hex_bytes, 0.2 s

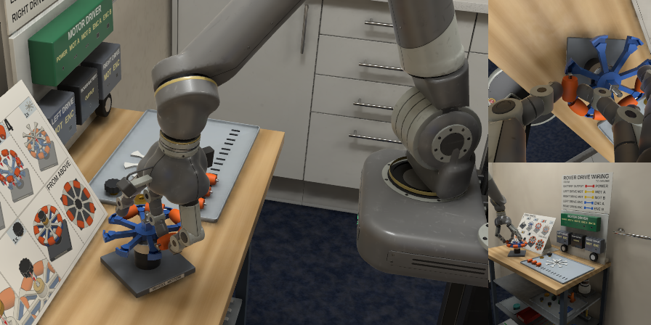R -83 726 991, -9 99 11, -62 -14 77, 16, tips 0 -21 176, 30 95 177, 0 19 178, -30 94 176. Camera 1640, 3 51 86, 100 -5 0

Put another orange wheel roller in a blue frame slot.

7FB805856800800800FD2800800800800800800800800800800800800
